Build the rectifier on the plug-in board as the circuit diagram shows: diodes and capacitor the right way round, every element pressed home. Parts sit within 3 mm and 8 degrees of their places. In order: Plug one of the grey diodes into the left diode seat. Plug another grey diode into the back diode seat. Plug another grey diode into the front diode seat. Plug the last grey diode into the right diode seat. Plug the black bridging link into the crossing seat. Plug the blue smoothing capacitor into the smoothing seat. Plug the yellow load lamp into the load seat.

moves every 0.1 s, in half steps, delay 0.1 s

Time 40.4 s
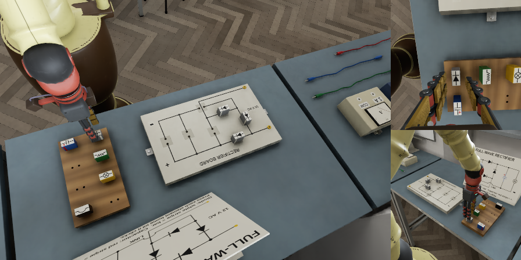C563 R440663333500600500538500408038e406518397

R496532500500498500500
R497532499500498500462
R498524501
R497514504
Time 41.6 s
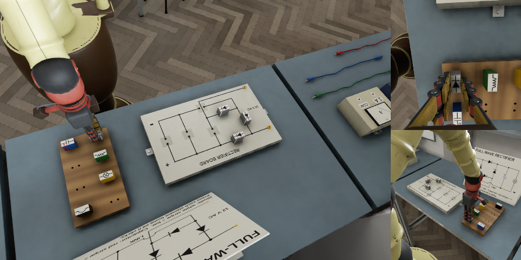C563 R439671333500600500539500408019e409521393

R498456501
R504438503500504500500
R529428503500516500500
R560432507500530500500
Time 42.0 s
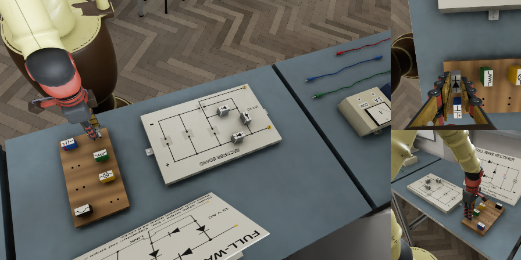C563 R440662333500600500537500407019e406517399

R590454510500542500500
R607478512500552500500
R615494513500556500500
R615498513501556497500
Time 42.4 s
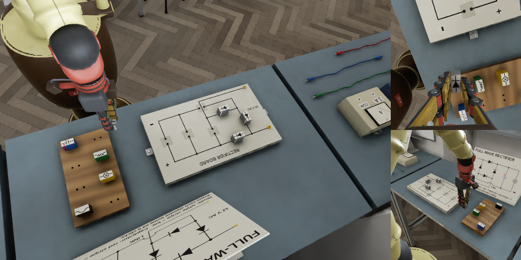C563 R460654335499600499506500400019e414517400

R613498514501556497500
R613498514501556497500
R616498515499556498500
R616500515499558498500
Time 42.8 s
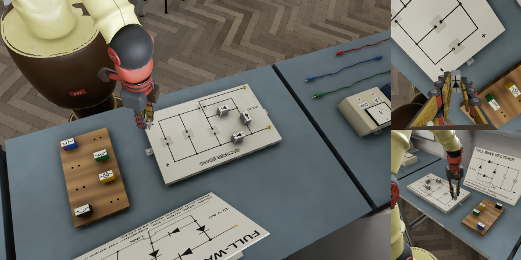C563 R484654338499600500466500406019e427522397

R616500515499558498500
R615498513500556496500
R613498514500556496500
R611500515499556498500
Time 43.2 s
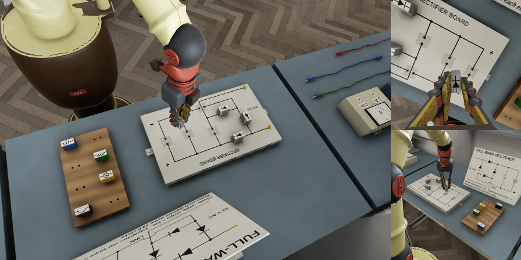C563 R506654340499600500435499424019e437527395

R606512513499552498500
R594526512499546498500
R563538508501532497500
R534540505501518497500
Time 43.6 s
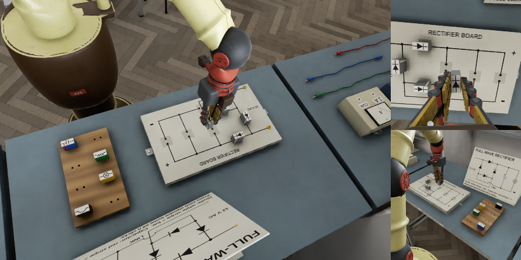C563 R531658343499600500410499456019e454539393

R510530502498508496500
R498516501
R496504502499500498500
hold
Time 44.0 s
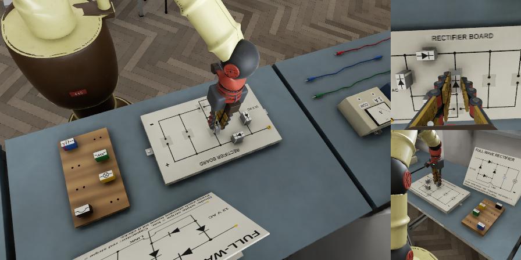C563 R533664343500600500408500461019e455542392

hold
hold
hold
R496498502
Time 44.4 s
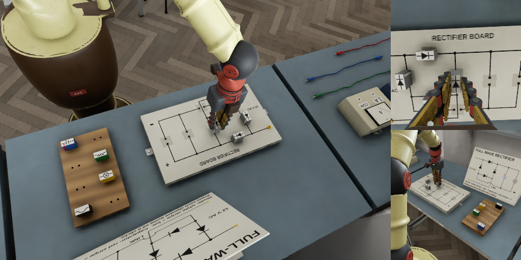C563 R534664343500600500408500461019e456542392

R496502502
R496506502
R496508502
R496508502
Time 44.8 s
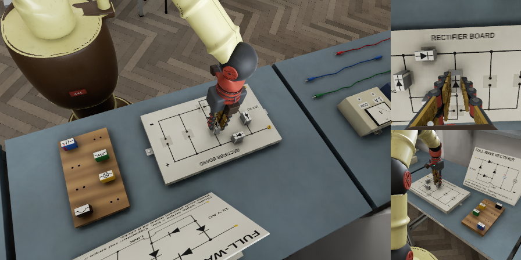C563 R533666343500600500408500461019e456543392

R496508502
R496510500498500501500
R496512500
R496514500
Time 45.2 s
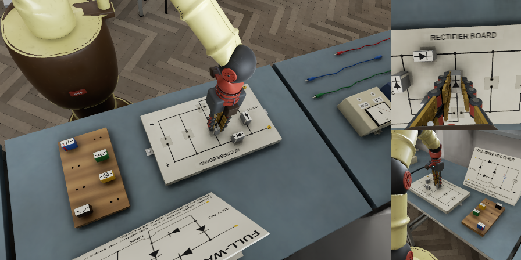C563 R534668343500600499408500461019e457544391

R496512500
R496516500
R496520500
R496520500
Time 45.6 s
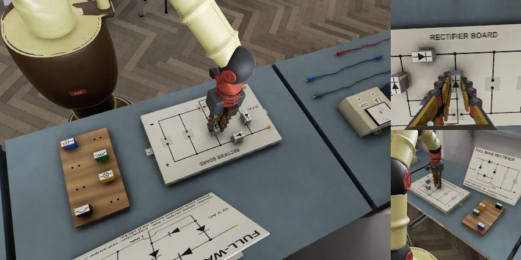C563 R534669343500600499408500461019e457545391

R496516500
hold
hold
R496506502500500500519
R496500502
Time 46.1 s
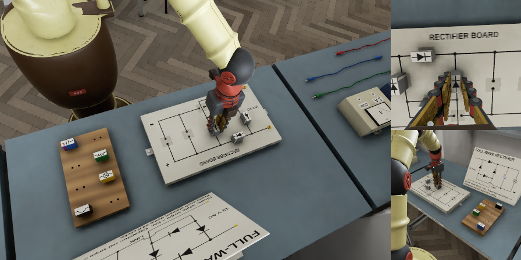C563 R533670343500600499408500461019e458545391

R496498502
hold
hold
hold
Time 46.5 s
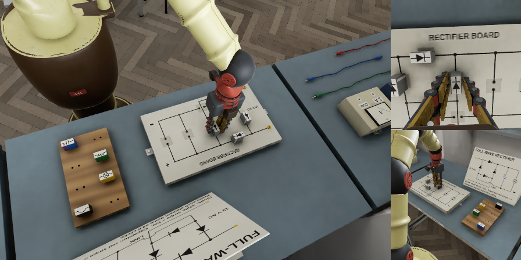C563 R534670343500600500408500461036e457545391

R496494502
hold
hold
hold
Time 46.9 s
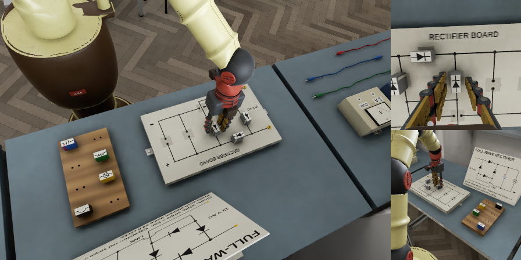C563 R533670343500600500408500461038e457545391

R496488502
R496478502
R495460498500502500500
R487450493500506500500
